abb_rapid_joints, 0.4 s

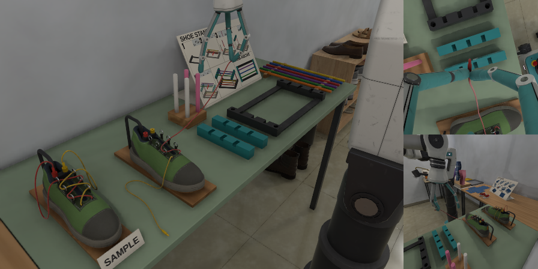R joints 99 60 -99 123 92 -96 -65, 475 -299 1094, -6 -15 -99, -62 78 -8, 67, tips 0 -8 200, 3 2 198, -93 53 195. Torso joints 480. Camera -10 487 1419, 51 -67 -54, -80 -61 1
MoveAbsJ [99.4,60.1,-99.0,123.3,92.0,-96.1,-65.3], vmax, fine, tool0;
g_MoveTo 66.6;
Set_thumb [0.0,-8.2,199.8];
Set_index [3.2,2.4,198.0];
Set_middle [-92.5,53.4,195.2];
Set_torso [480.1];

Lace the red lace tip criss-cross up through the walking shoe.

MoveAbsJ [96.0,54.5,-98.0,120.2,91.8,-91.4,-51.3], vmax, fine, tool0;
g_MoveTo 65.1;
Set_thumb [0.0,-4.8,198.9];
Set_index [-3.2,-4.4,194.2];
Set_middle [-92.8,53.4,195.1];
Set_torso [481.4];
